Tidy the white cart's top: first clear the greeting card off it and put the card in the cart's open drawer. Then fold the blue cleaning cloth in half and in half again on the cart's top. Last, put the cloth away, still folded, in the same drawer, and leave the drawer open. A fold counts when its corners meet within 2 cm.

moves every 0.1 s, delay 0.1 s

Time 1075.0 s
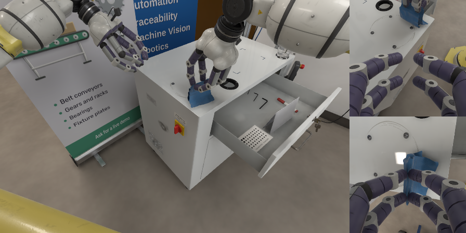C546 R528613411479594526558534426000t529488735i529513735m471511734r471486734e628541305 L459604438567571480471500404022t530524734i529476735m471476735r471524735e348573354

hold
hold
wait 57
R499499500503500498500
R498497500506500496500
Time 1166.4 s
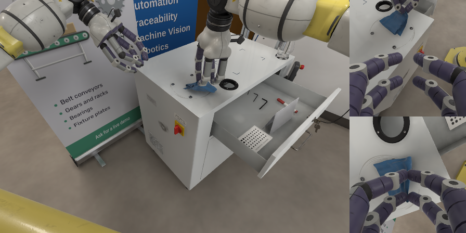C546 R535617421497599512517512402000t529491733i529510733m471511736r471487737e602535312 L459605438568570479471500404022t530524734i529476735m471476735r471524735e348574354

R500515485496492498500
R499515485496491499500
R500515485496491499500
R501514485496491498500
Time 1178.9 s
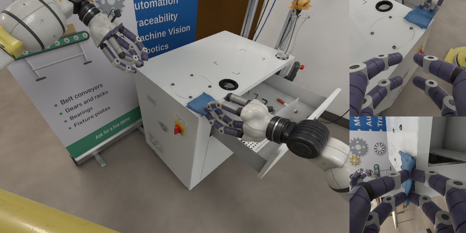C546 R541630387438535570523594474000t529494734i529519734m471511737r471486736e674626246 L459605438568570479471500404022t530524734i529476735m471476735r471524735e349574354

R500472509485502487500i500474488m500467483e491450551
R499471510485502486500t500516492i500473488m500466483r500532484
R499472509484502486500
R499472510484503486500
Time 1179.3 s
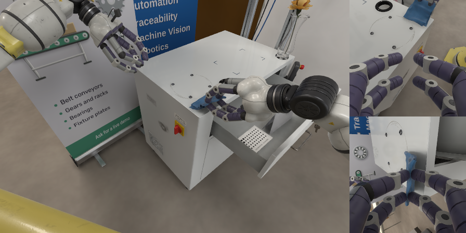C546 R541620391448559562538581455000t529494733i529519734m471511737r471486736e671606266 L459605438568571479471500404022t530524734i529476735m471476735r471524735e349574354

R502473510484505487500
R506478509484506488500
R510480509485507489500
R513481510485508489500
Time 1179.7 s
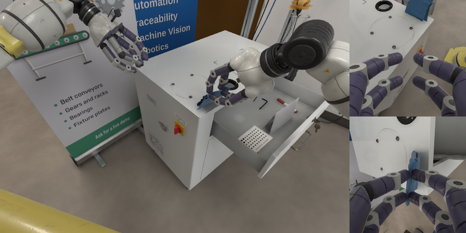C546 R543610394462579549546561436000t529494733i529519734m471512737r471486736e661586284 L459605438568570479471500404022t530524734i529476735m471476735r471524735e349574354

R514484510485509489500
R514485510485510490500
R514485510486509490500
R513485508487508490500
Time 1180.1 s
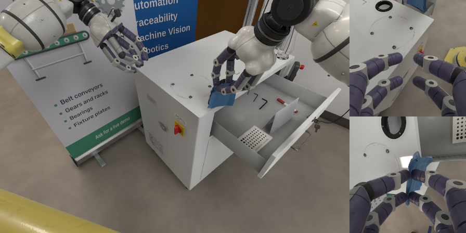C546 R550604397479592533544539419000t529494733i529519734m471512737r471487735e649569296 L459605438568571479471500404022t530524734i529476735m471476735r471524735e349574354

R509489506491507492500
R506493504494505494500
R503497502
hold
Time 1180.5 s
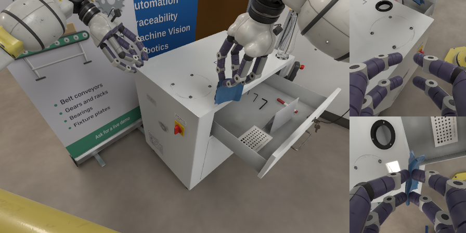C546 R555599399490598519539521410000t529494733i529519734m471512737r471487735e638559303 L459605438568571479471500404022t530524734i529476735m471476735r471524735e349574354

hold
hold
hold
hold
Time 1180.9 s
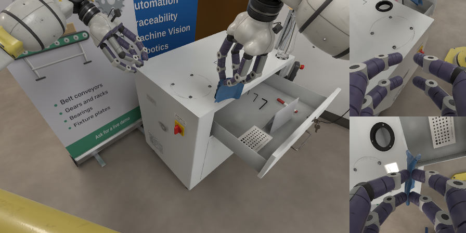C546 R555599400492598519539521410000t529494733i529519734m471512737r471487735e638558303 L459605438568571479471500404022t530524734i529476735m471476735r471524735e349574354

hold
hold
hold
hold
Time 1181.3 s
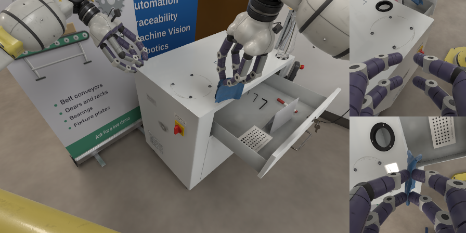C546 R555599400492598519539521410000t529494733i529519734m471512737r471487735e638558303 L459605438568570479471500404022t530524734i529476735m471476735r471524735e349574354

hold
hold
hold
hold
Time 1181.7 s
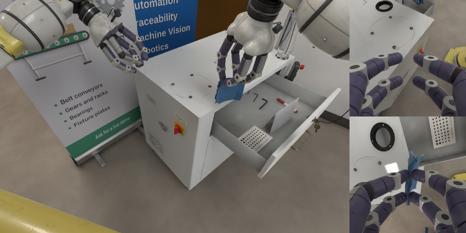C546 R555599400492598519539521410000t529494733i529519734m471512737r471487735e638558303 L459605438568570479471500404022t530524734i529476735m471476735r471524735e349574354

hold
hold
hold
hold
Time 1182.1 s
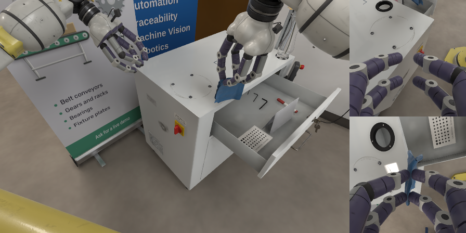C546 R555599400492598519539521410000t529494733i529519734m471512737r471487735e638558303 L459605438568570479471500404022t530524734i529476735m471476735r471524735e349574354

hold
hold
hold
hold
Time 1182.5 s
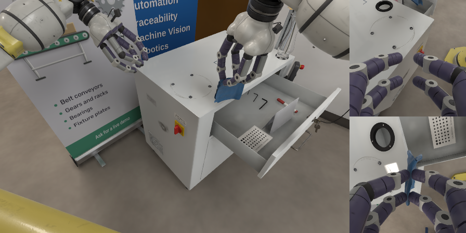C546 R555599400492598519539521410000t529494733i529519734m471512737r471487735e638558303 L459605438568570479471500404022t530524734i529476735m471476735r471524735e349574354

hold
hold
hold
hold
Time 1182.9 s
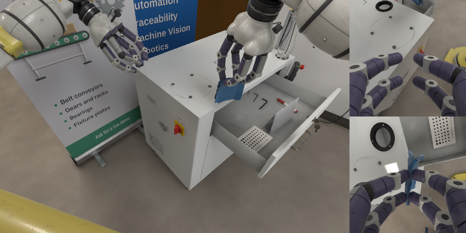C546 R555599400492598519539521410000t529494733i529519734m471512737r471487735e638558303 L459605438568570479471500404022t530524734i529476735m471476735r471524735e349574354

hold
hold
hold
hold
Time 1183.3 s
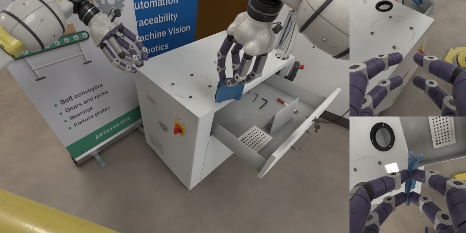C546 R555599400492598519539521410000t529494733i529519734m471512737r471487735e638558303 L459605438568570479471500404022t530524734i529476735m471476735r471524735e349574354

hold
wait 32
R503500502500502500500
R508501504500505500500
R514501507499509500500
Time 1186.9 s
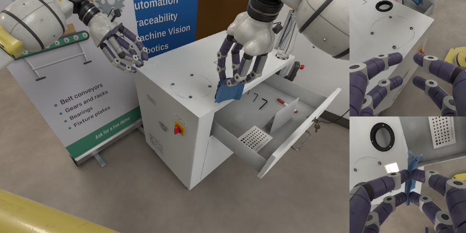C546 R555599400492598519538521410000t529494733i529519734m471512737r471487735e638558303 L459605438568570479471500404022t530524734i529476735m471476735r471524735e349574354

R519501510499513500500
R523501513500516500500
R527502515500518500500
R529502515500518499500
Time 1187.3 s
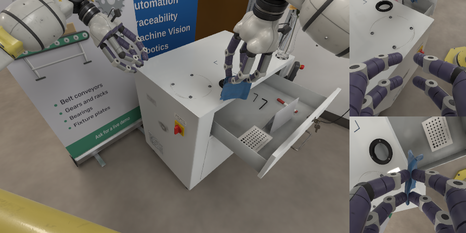C546 R563600404495598519521520404000t529494733i529519734m471512737r471487735e639557302 L459605438568571480471500404022t530524734i529476735m471476735r471524735e349574354

R529502515500519499500
R528502515501519499500
R528502516501519499500
R529502516501519499500r500531485
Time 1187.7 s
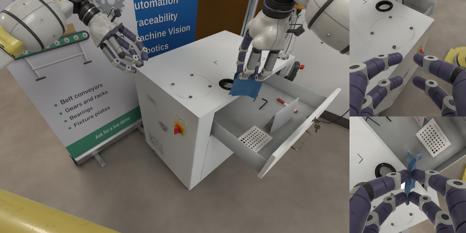C546 R576601410500598519493519402000t529494733i529519734m471512737r471487735e639556302 L459605438568571480471500404022t530524734i529476735m471476735r471524735e349574354

R529502516501519499500
R529502516501519499500
R528502516501519499500
R528503516501519499500
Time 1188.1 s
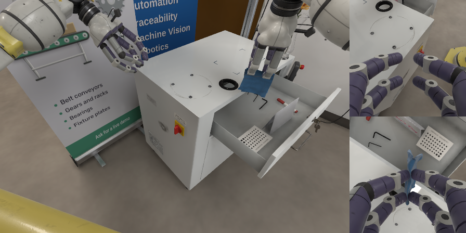C546 R589602417506598518465519408000t529494733i529519734m471512737r471487735e637555303 L459605438568571479471500404022t530524734i529476735m471476735r471524735e349574354

R528502516501519499500
R529502516501519499500
R528502516501519498500
R527506516501517498500
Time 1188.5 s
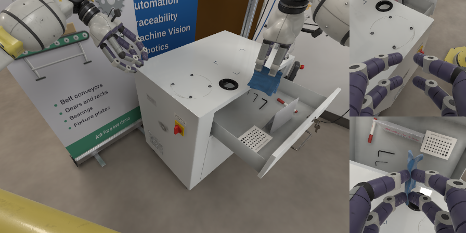C546 R602603424510599514440517422000t529494733i529519734m471512737r471487735e632552305 L459605438568571479471500404022t530524734i529476735m471476735r471524735e349574354

R525512516501515498500
R522524514502511498500
R518535513502507498500
R516546512
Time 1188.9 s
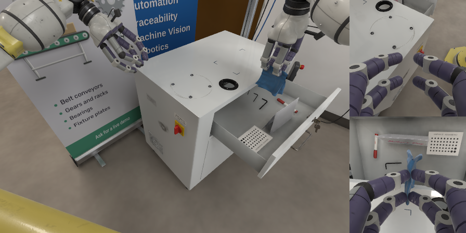C546 R613608430513599511424517437000t529494733i529519734m471512737r471487735e625552308 L459605438568571479471500404022t530524734i529476735m471476735r471524735e349574354

R513551511
R512554510
R511554510
R509553509502500499500
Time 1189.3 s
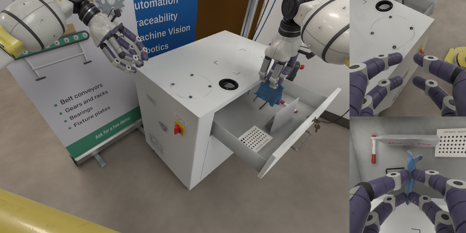C546 R619629434514598510423517439000t529494733i529519734m471512737r471487735e623561309 L459605438568571480471500404022t530524734i529476735m471476735r471524735e349574354

R506550507502500498500
R500545501503500497500
R493541495504499496500
R486534489505499496500
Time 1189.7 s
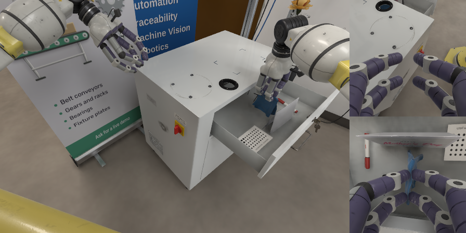C546 R622650436516598511423519440000t529494733i529519734m471512737r471487735e621571310 L459605438568571480471500404022t530524734i529476735m471476735r471524735e349574354

R480528485505500496500e528527485
R477524482504500496500
R477523482504499496500
R478521482503499496500
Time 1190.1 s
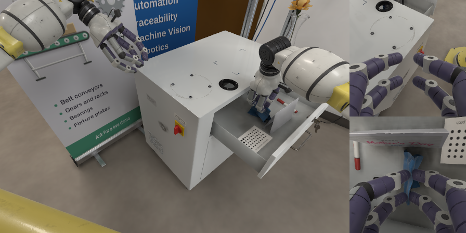C546 R615663431524595518425530441000t529494733i529519734m471512737r471487735e632583304 L459605438568570480471500404022t530524734i529476735m471476735r471524735e348574354

R477520482502500497500
R478517483502500497500
R479515483502500497500
R481513484501500498500
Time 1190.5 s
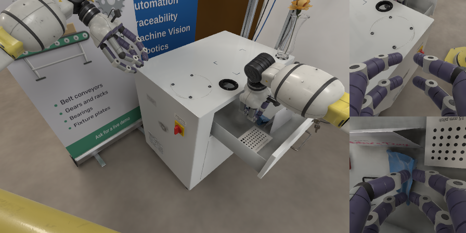C546 R606671424530592524427539443000t529494733i529519734m471512737r471487735e637589300 L459605438568570480471500404022t530524734i529476735m471476735r471524735e349574354

R481511485500500499500
R484509488500500500500
R487507490499500500500
R492505493
